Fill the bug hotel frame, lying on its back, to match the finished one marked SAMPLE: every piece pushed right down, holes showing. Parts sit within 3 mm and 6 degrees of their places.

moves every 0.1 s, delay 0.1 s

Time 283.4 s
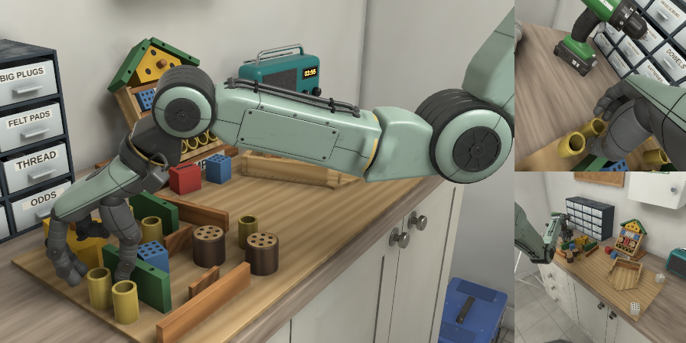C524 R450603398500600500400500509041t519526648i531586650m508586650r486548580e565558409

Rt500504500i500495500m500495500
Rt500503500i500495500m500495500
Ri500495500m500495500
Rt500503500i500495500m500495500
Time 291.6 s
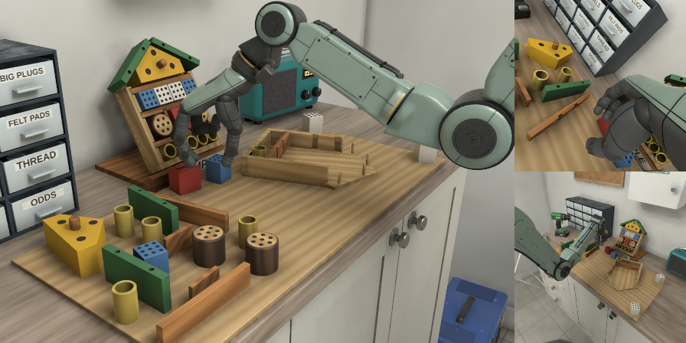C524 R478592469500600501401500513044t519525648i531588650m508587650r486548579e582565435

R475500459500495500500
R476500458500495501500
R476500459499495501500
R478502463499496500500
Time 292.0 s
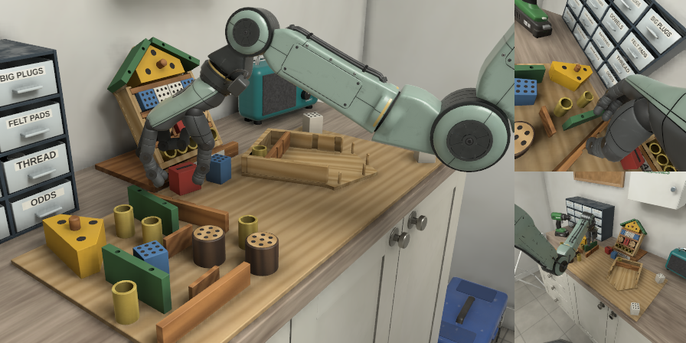C524 R468592450500600500400500505044t519525648i531588650m508587650r486548579e576563430

R482507470500497500500
R487510479
R493511488
R497509495
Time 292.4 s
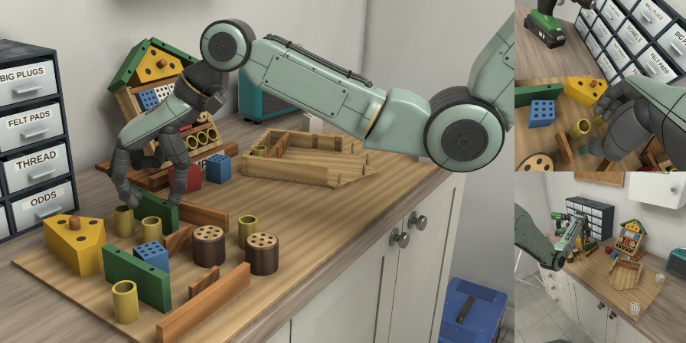C524 R461595437501600500400501501044t519525648i531588650m508587650r486548579e572562425

hold
hold
R500501500
R500506496
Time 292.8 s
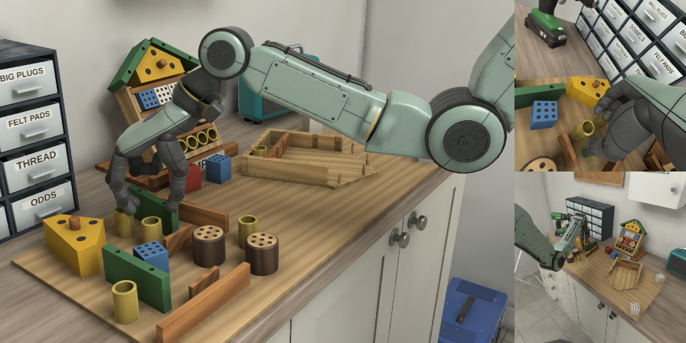C524 R460597437500600500400500502044t519525648i531588650m508587650r486548579e572562425

R501511493500499500500
R501513494
R500511496
R500507498
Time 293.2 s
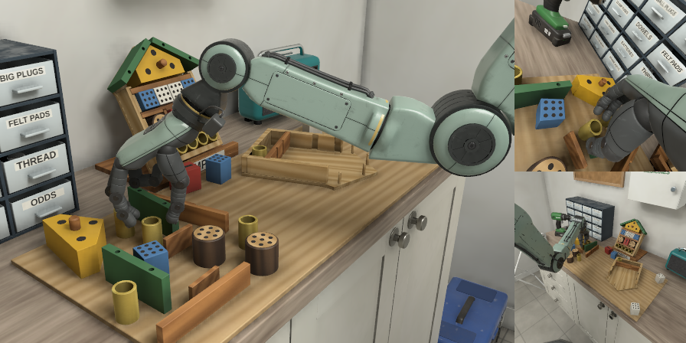C524 R460602434500600500400500501044t519525648i531588650m508587650r486548579e573563424

hold
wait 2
Rt500503500i499496500m500496500
Rt500505500i499494500m500495500
Ri500494500m500495500
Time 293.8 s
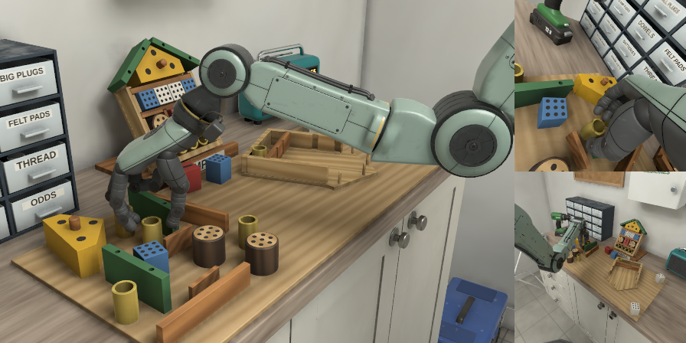C524 R460603434500600500400500501040t519526648i531585650m508585650r486548579e573563424

Rt500504500i500494500m500495500
Rt500503500i500494500m500495500
Rt500503501i500494500m500495500
Rt500503500i500494500m500495500
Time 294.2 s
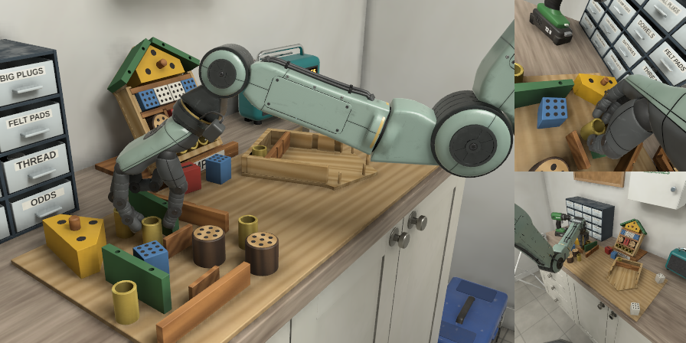C524 R460603434500600500400500501029t520531648i531579650m508579650r486548579e574563424

Rt500499500i500499500m500495500
R500494500t500505499i500497499m500498499
R500484500t501514497i499494498m500496498r500501498
R501471502t502523494i499490497m499493496r500500496
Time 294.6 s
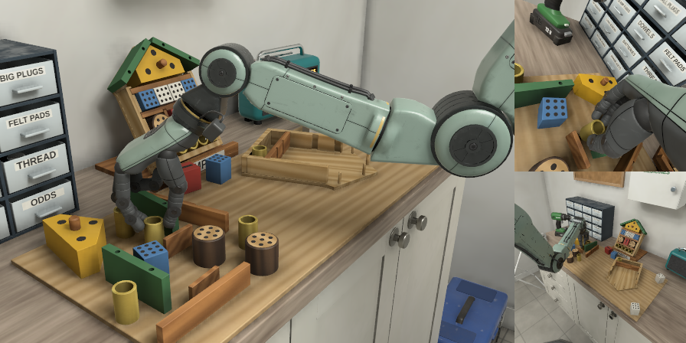C524 R460602434500600500400500501026t520530649i531575650m508575650r486548579e573563424

R502460504t501517496i499492498m500493497
R507459513500501500500t501517495i498490497m500491496r500500497
R516470528500502500500t501519495i498490497m500490496r500500497
R522483540499503499500t501521494i498489497m499489496r500500497
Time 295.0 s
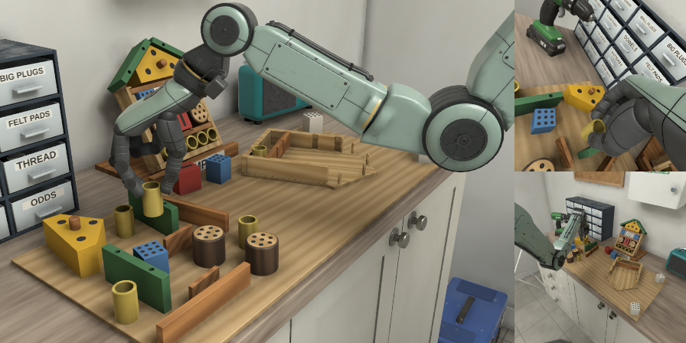C524 R462586437499600500400499501022t520534648i531574650m508576650r487548575e571561425

R525493546499504499500t501522493i498488496r500501497
R527499548500505499500r500501497
R527501547500505499500i498489496m500489495r500501497
R526500547500505500500
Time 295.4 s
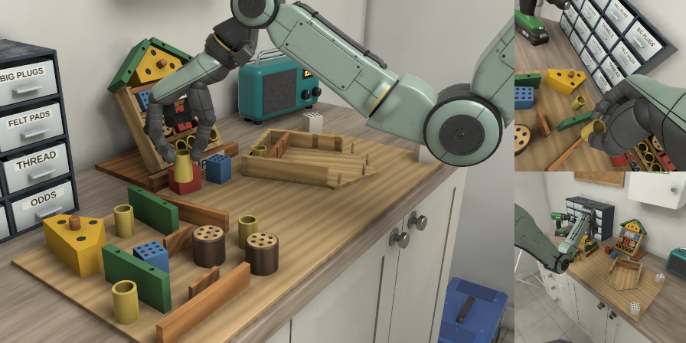C524 R472582456500600500400500507021t519534648i531573650m507576650r486549571e575562432

R526500547500505500500m500488495r500501497
R526500547501506499500
R526500547501506499500
R526500547500505500500t502522494r500501499
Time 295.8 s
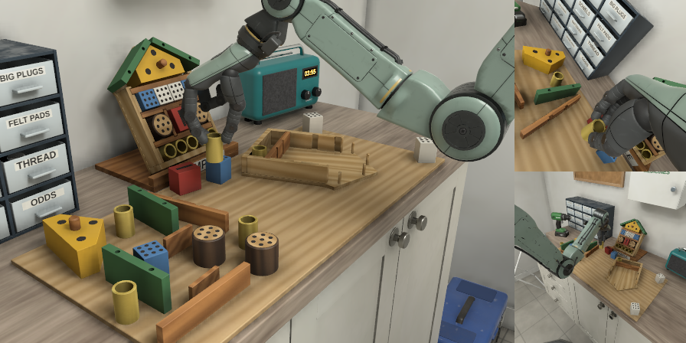C524 R484582480500600500401500517021t519534648i531573650m508576650r486550568e581563441

R526500547500505500500
R526500547501505499500
R526501546501505499500
R524502542500504500500
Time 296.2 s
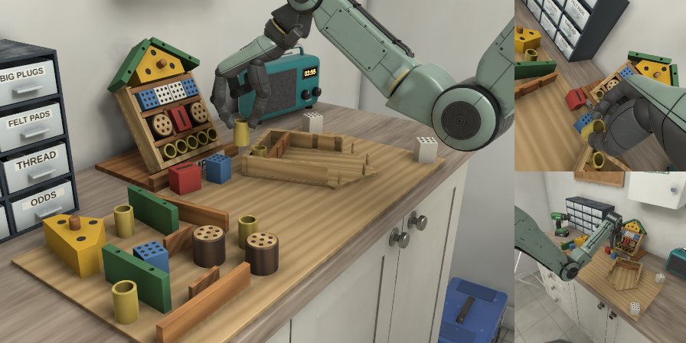C524 R494582499500600500403500523021t519534648i531573650m508576650r486551567e583562447

R521505537500503500500
R515509528
R509512516501501500500
R504511507
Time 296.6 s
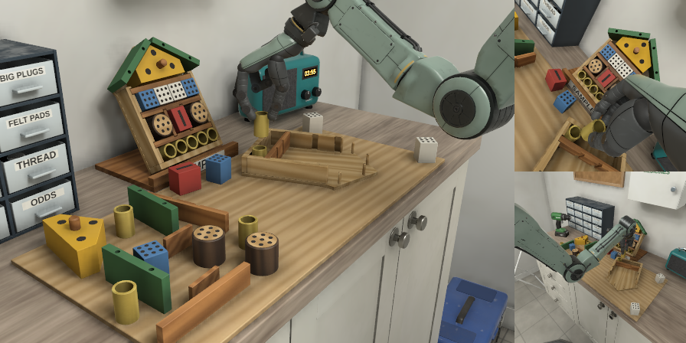C524 R502585516500600499404500527021t519534649i531573650m508576650r486551567e586560453

hold
hold
hold
hold
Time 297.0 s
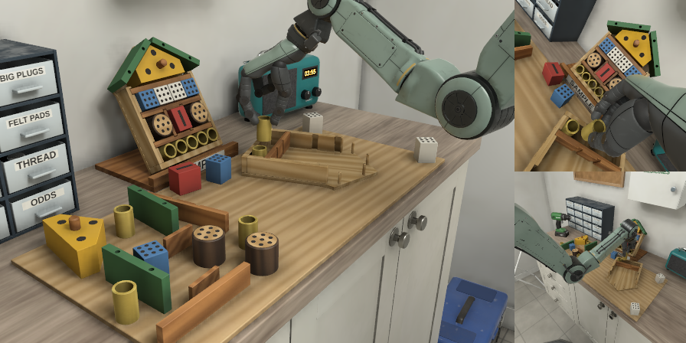C524 R503587518500600500404500528021t519534649i531573650m508576650r486551567e587561453

R500501500500501499500
R499502500499501498500
R498503500
R499505500500500499500
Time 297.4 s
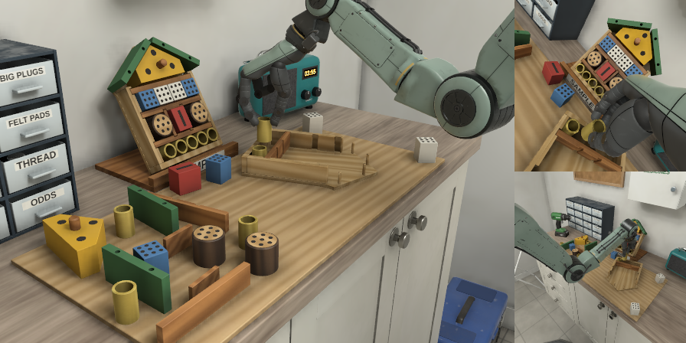C524 R503588518501600499404502529021t519534649i531573650m508576650r486551567e586560454

R500506500
R500505500
R500505500
R500506500
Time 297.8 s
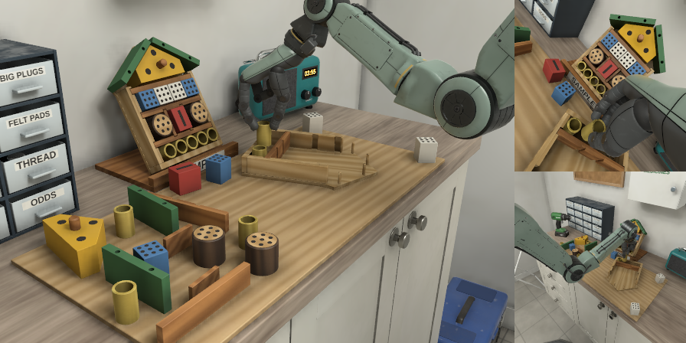C524 R503591518502600499404502529021t519534649i531573650m508576650r486551567e586561453

R500506500
R500505500
R500505499
R500506499
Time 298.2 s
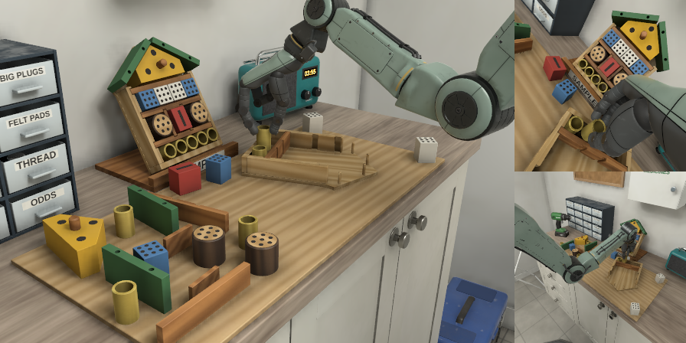C524 R503593518502600499404502529021t519534649i531573650m508576650r486551567e587561453

R500506499
R500505499t503523493
R500505499
R500505499
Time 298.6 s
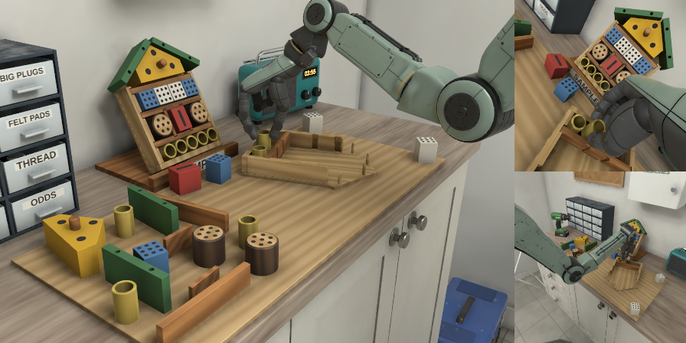C524 R503595517502600499404502529021t520534648i531573650m508576650r486551567e587562452

R500505500
R500506500
R500506500
R500505500
